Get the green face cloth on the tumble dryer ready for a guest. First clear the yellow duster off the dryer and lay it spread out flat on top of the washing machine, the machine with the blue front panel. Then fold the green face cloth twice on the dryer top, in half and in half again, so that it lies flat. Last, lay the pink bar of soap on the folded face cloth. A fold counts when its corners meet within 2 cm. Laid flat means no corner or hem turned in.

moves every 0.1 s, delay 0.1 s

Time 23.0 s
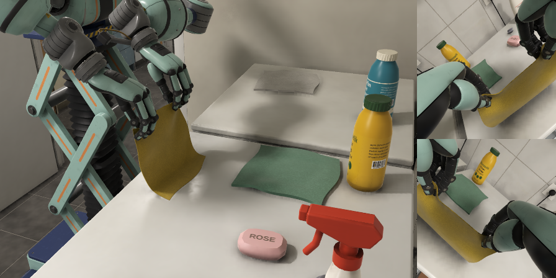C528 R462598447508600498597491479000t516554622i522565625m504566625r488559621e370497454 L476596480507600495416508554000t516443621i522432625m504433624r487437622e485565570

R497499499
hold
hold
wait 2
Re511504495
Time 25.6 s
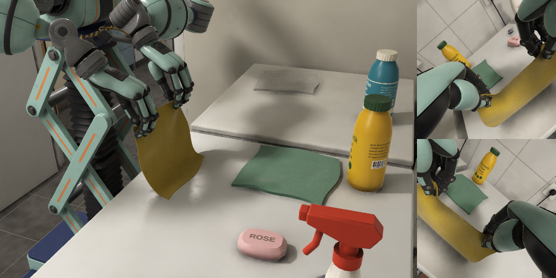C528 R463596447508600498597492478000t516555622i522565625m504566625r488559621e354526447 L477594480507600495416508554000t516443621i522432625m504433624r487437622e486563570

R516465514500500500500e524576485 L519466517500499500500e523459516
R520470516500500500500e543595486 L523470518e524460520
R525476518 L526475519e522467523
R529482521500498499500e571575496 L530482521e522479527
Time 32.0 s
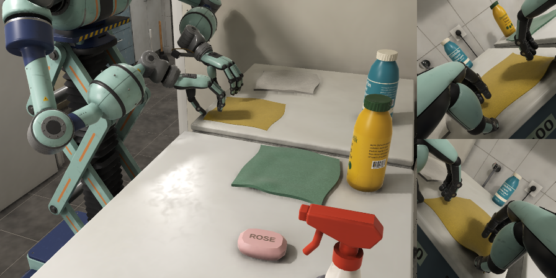C528 R499627538537593502593463504034t515522624i521571625m504571626r488572621e403613477 L513625571529593478426537556036t515480625i521428625m504429625r487428622e492578679

R497477502499500512500 L497477500507500509500
R497472503499500515500 L497471500509500511500
R496470503499500515500 L496469501510500512500
R496474503499499513500e538483503 L496473501509500510500e517477484
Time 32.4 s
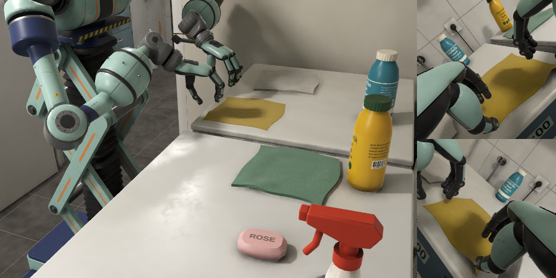C528 R497618539522598501597478504034t515522624i521571625m504572626r488572621e414609478 L511616572518597486422523559035t515478625i521428625m504428625r487428622e497571676

R497481503499499510500 L496481500506500508500
R497489502500500506500 L497489500504500505500
R498495501
hold
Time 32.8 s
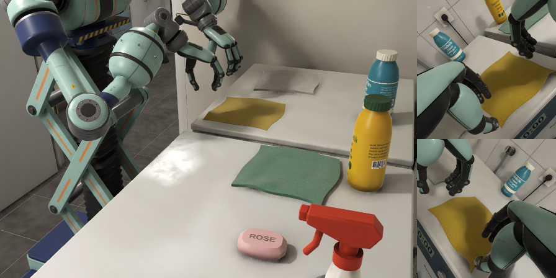C528 R496610539507600500600493504034t515522624i521571625m504572626r488572621e426604480 L509608573506600496421507561035t515478625i521428625m504428625r487428622e502564673

hold
hold
hold
hold
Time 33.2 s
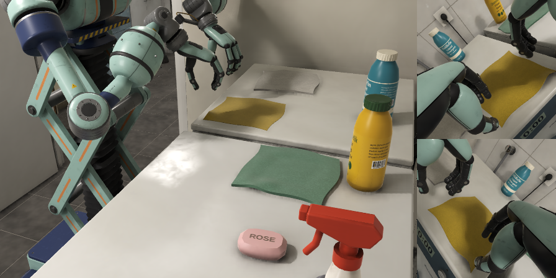C528 R496610539507600501600493504034t515522624i521571625m504572626r488572621e426604480 L509608573505600496421507561035t515478625i521428625m504428625r487428622e502564672

hold
L498499500
hold
hold
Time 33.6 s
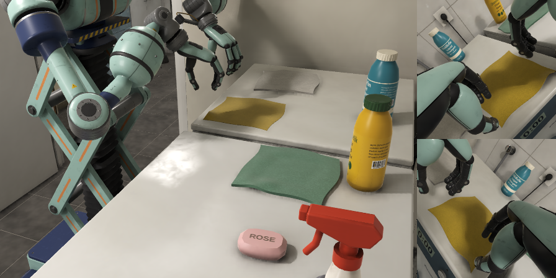C528 R496610539507600501600493504034t515522624i521571625m504572626r488572621e426604480 L509608573505600496421507561035t515478625i521428625m504428625r487428622e502564672

R498505500500502502500
R498511498500505505500 L499500500
R497519497500508507500
R496524496500511508500
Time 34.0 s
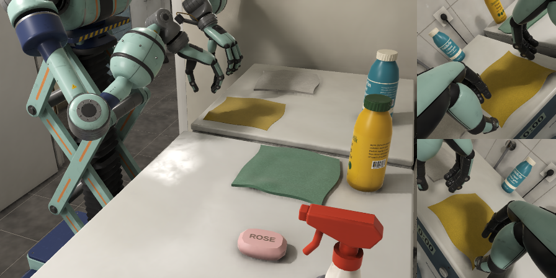C528 R495612539504600500600496501034t515522624i521571625m504572626r488572621e426605481 L509608572505600496421507561035t515478625i521428625m504428625r487428622e502564672

R496523497500511508500
R497518498500508507500
R498517499500504504500
R499518500
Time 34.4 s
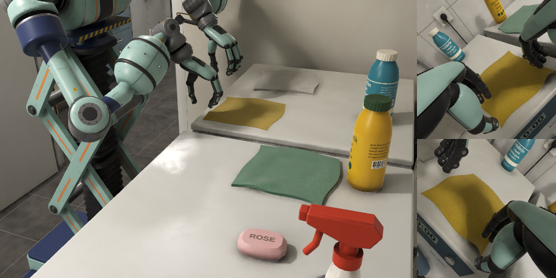C528 R494622537492600501599508487034t515522624i521571625m504572626r488572621e425608485 L509608572505600496421507561035t515478625i521428625m504428625r487428622e502564672

R499517500
R498515500
R496509497
R494502494
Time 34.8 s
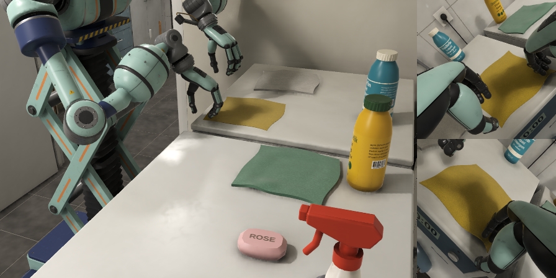C528 R494629537491600501599509486034t515522624i521571625m504572626r488572621e421610485 L509608572505600496421507561035t515478625i521428625m504428625r487428622e502564672

R493499493
R494498494 L499499498
R496490496 L502500490
R499479497 L505501480
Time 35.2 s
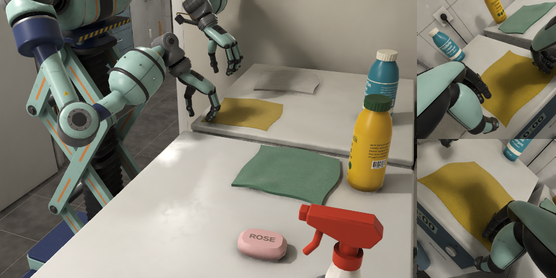C528 R492630534491600501599509486034t515522624i521571625m504572626r488572621e418610482 L509608572505600496421507561035t515478625i521428625m504428625r487428622e502564672

R502469493e518486494 L508503466501499501500
R504466486 L509505454
R507476472500501500500 L509506448501499502500
R510490460 L509505447502498502500e511505442
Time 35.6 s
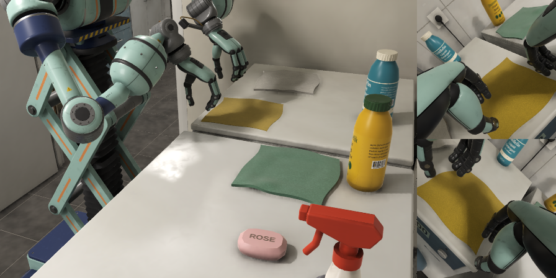C528 R493618531491600501599509486034t515522624i521571625m504572626r488572621e423606480 L513609558504600497420505560035t515478625i521428625m504428625r487428622e508567657

R511498452500502500500 L509505447e507502441
R511501450 L508505447501499501500e502504443
R512503450500502499500 L509505447501499501500e498504444
R512503450 L510505447501498501500e495501444
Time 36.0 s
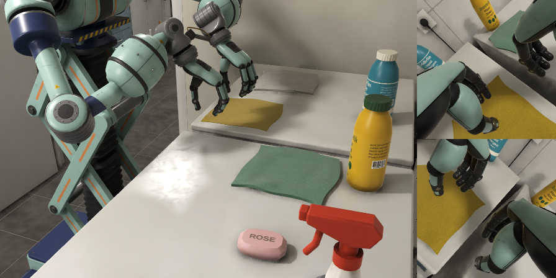C528 R498616511491600501598509484034t515522624i521571625m504572626r488572621e417601470 L518612535501600500419501558035t515478625i521428625m504428625r487428622e511569633

R512503450 L510505447e492498444
R511502450500501499500 L509505447500499501500
R511502450500502499500 L510505447500499501500
R512502450 L510504448501498501500
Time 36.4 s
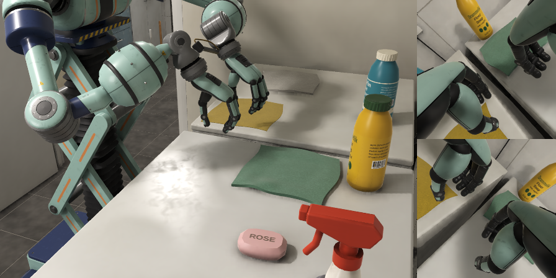C528 R504618490492600502598508482034t515522624i521571625m504572626r488572621e411596462 L522615512498600502418497557035t515478625i521428625m504428625r487428622e508568610

R511502454499502500500 L509504453501498501500e476491445
R510502456 L508503457e474486447
R510502456500501499500 L508502464499499500500e472488453
R511501455500501499500 L505500474499499500500
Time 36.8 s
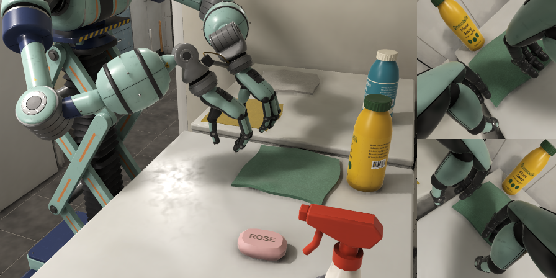C528 R510619469492600502597508479034t515522624i521571625m504572626r488572621e410592459 L526618491494600504417493555035t515478625i521428625m504428625r487428622e500564587

R509501462 L502500487
R506501474499501499500 L500499497
R503500486
R500499495
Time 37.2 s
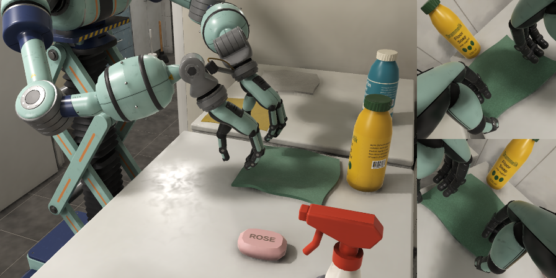C528 R514620452493600502597507478034t515522624i521571625m504572626r488572621e412588457 L528618483494600504416493554035t515478625i521428625m504428625r487428622e494562578

hold
hold
R498505502500501500500 L499505503
R498512503 L500511504500501500500
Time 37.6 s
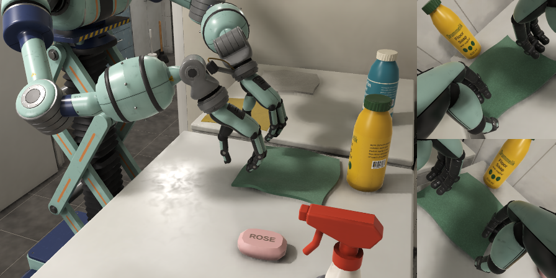C528 R515620451493600501597507478034t515522624i521571625m504572626r488572621e412588457 L528618483494600504416493554035t515478625i521428625m504428625r487428622e494562578

R498516504 L500515504
R498516503500501500500 L499515504500501500500
R498515502 L499514504
R498513502500501500500 L499512504
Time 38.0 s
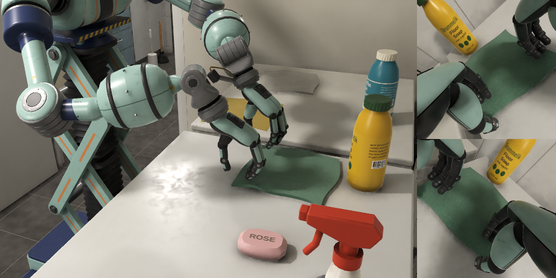C528 R514626452493600501597507477034t515522624i521571625m504572626r488572621e411590458 L529624484494600504417493555035t515478625i521428625m504428625r487428622e493565578

R498507503 L498507503500501500500
hold
hold
hold
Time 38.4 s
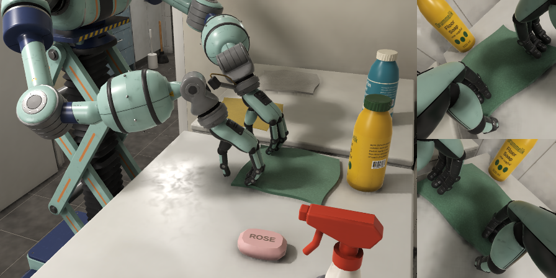C528 R514629452493600501597507476034t515522624i521571625m504571625r488572621e411592459 L529628484494600504418493556035t515478625i521428625m504429625r487428622e492567578

hold
Ri500501501 L498501503i500500501
L498503503
Lm501500500
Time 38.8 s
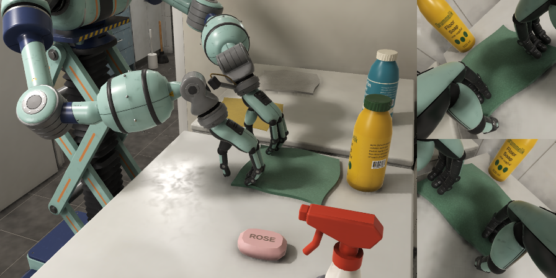C528 R514629452494600501597507476034t515522624i521571625m504571625r488572621e410592459 L529628484494600504418493556035t515478625i521429625m504429625r487428622e492567578

hold
hold
hold
R490503504 L489502506
R480503507i501502500 L479503509
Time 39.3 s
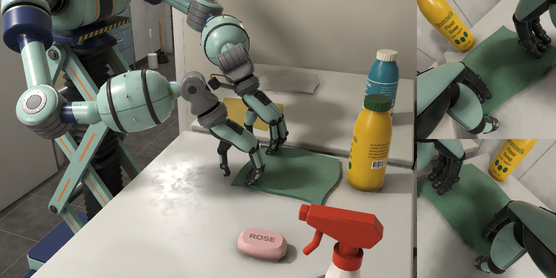C528 R514629452494600501597507476034t515522624i521571626m504571625r488572621e410592459 L530628484494600503418493556034t515478625i521429626m504429625r487428622e492567578

R472503510 L471503512e504505507
R468503512 L467503514501499501500m499499501
R467503512m499500499 L465504514i500500499
R468504511501499501500i500499499 L466504513
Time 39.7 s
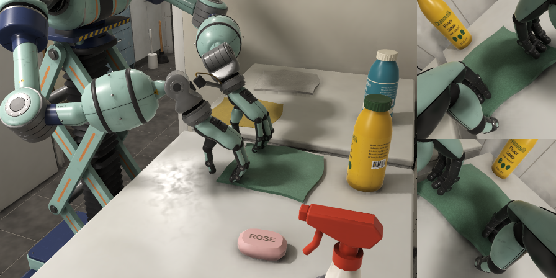C528 R505629456494600501597506476035t515522624i521573626m504572626r488572621e401593457 L520628488495600503417494556035t515478625i521428626m505429625r487428622e496568584

R467503512 L466504514
R467503512i500499500 L466504514
R467503512 L465504514e500506503
R467503512i500499501m500500501 L465504514502499502500i500501500e499505501
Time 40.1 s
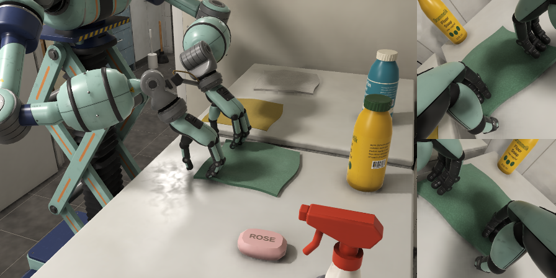C528 R492629461494600501597506477035t515522624i521572625m503572624r488572621e388592454 L507628493495600502417495555035t515478625i521428625m504428625r487428622e498572589

R467503512m501500501e481493496 L466504514e498507501
R467503512 L466504514e497508501
R467503512 L466504514i500501501e497508501
R467504512500499501500 L467505514501500500500e497508500
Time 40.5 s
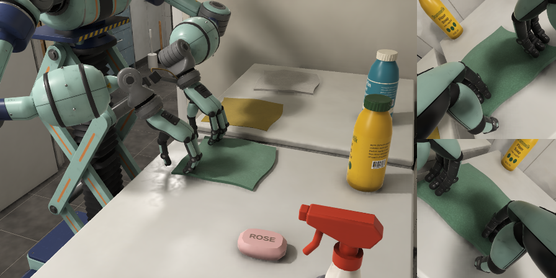C528 R479629466494600501597506477035t515522624i521572626m504572625r488572621e376587452 L493628498495600503416494554035t515478625i521429625m504429625r487428622e498573590

R470505510499499497500m500499500 L470506512499500497500e496510501
R474506507498500492500 L473507511497500494500m501500501e493517502
R475507505497501488500i499499500 L475509510495500491500e490524505
R476508505497501486500e472484502 L477510510493500488500e488528506
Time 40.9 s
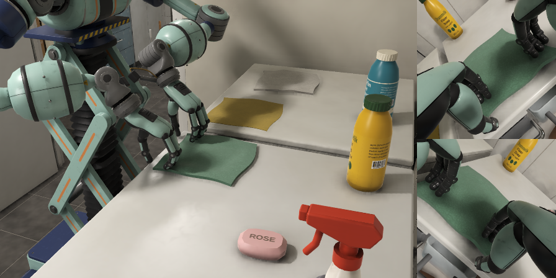C528 R468630470501600499598499478034t515522624i521572626m504571625r488572621e363579450 L482628503501600499416501554035t515478625i521428626m504428625r487428622e497577591

R479509505496501485500e476491506 L481511509492501487500e488528507
R483509504496501484500e476507514 L485511507492501487500e487527507
R485509503497500484500i500498499 L487512506492500486500i500502499m500501500e486526507
R486509503497500484500i501497499 L487512505492500486500i500503499m500503500e485525507
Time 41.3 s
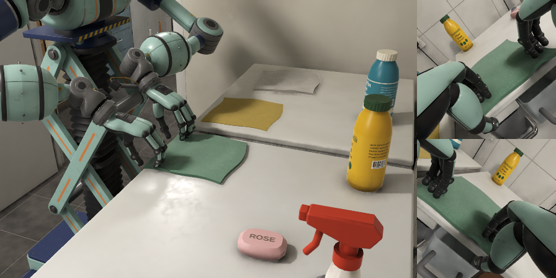C528 R462631473525597494594474479035t515522624i520572626m504572625r488572621e349572453 L476629505521597486418525552037t515478625i521427626m505426626r487428622e492588593

R487509502497501484500 L487512505492501486500e485525509
R488508502497501485500 L488511504492501488500i500504499m500506499e486523509
R491507502497500489500i500497500 L491510503494500491500i500505499m500508499e489518508
R494506501498500493500m499497500 L494509502497500494500e492512507
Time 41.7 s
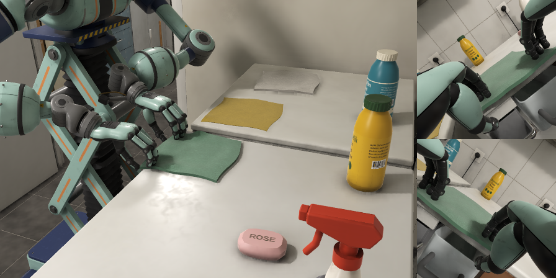C528 R459633474547588490585452481036t515522624i521572625m504573626r488572621e333585470 L472631506541587474426548547038t515478625i521427625m504424626r487428622e485597595

R497505500m499496500 L496507502499500497500i500506499m500510498
R498504500500501499500i500496500 Lm500511498
R498504500m500495500
Ri500495499 Li499506500m500511498
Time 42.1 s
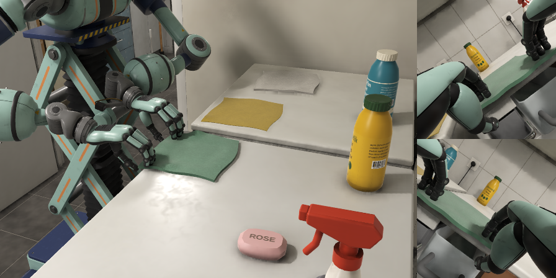C528 R458634474554584488582445482036t515522624i521572626m503573626r488572621e330590478 L471632507547583470429556544037t515478625i521427625m504425626r487428622e482601596

Rt500501500i500495499m501497499r500499500 Lt500497500i500502500m500505499r500502500
Rt500505500i500493500m501498499r500495500 L498505500t500494500i500499500m500502499r500505500e501503505
Ri500499500 L499503500m500501500r500505500e499505506
Rt500504500r500495500 Lt500494500m500501500r500505500
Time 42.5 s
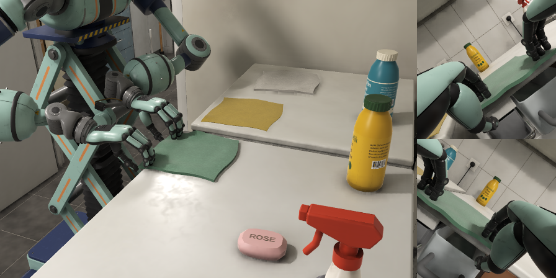C528 R458634474554583487581445482034t515523624i521571626m504573626r488571621e329590479 L471632507547583470429556544035t515476625i521427625m504425626r487430622e482601596

Rt500504500r500495500 Lt500495500m500501500r500506500
Rt500504500m500499500r500495500 L499503500t500495500
Ri500499500r500495500 Lt500495500r500504499
Rt500503500r500495500 Lt500495500r501502499
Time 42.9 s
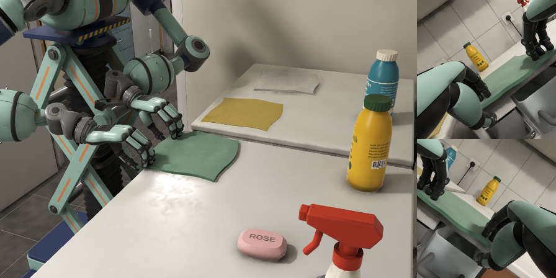C528 R458634474554583488581445482029t515529624i521572626m504573625r487565622e329590479 L471632507547583471429555544029t515469625i521426625m504424626r487432623e482602597

Rt500503500r500494500 Lt500495500
Rt500503500r500493499 Lt500495500
Rt500503500r500498499 Lt500495500r500501500
Rt500503500 Lt500495500i500500501
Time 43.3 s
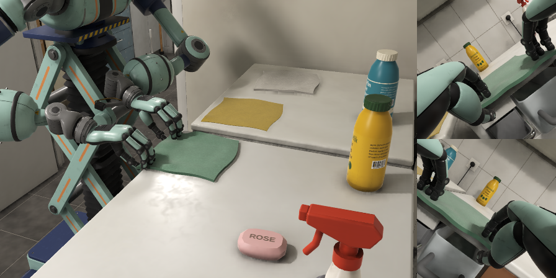C528 R458634474554583487581445482025t515532624i521572626m504573626r487563623e329590479 L471632507547584471429555544023t515463625i521426625m504424626r488432622e481602597

Rt500503500 Lt500495500i500500501
R498503500501500502500t500503500 L499502500501501502500t500494500i500501500e501502505
R498503500502500504500t500503500 L499502500502501503500t500495499i500501499e499505507
R499503500502500504500t500503500 L499502500502500503500t500496499
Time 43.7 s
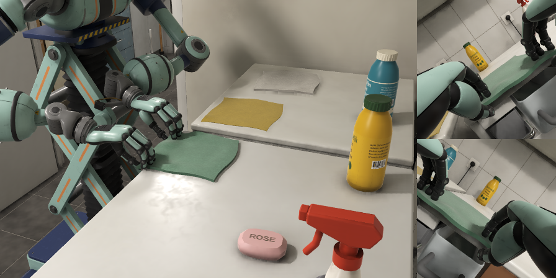C528 R458634474553584488582445482022t515536624i521573626m504573626r487564622e330590478 L471632507546584471429554545018t515458625i521425626m504424626r487432622e481602597

R498503500502500504500t500503500 L499502500502500503500t500499499i500503500r500500499e497506506
R498503500502500504500t500503500 L499502499503500504500t500495497i500507499m500503499e496507507
R498503500502500505500t500503500 L499501500503500504500t501489495i500510499m500505499
R498503500501500505500t499503500m500499500 L499501500502500504500t501487494i500511498m501506499r500502500
